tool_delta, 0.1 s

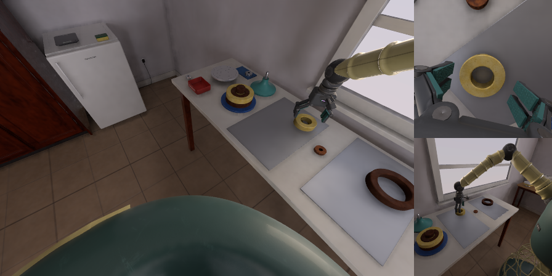R 488 546 561, 0 100 0, -96 0 27, 112. Camera 601, 0 79 62, 100 0 0

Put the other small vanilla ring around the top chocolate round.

R500501506500500500500
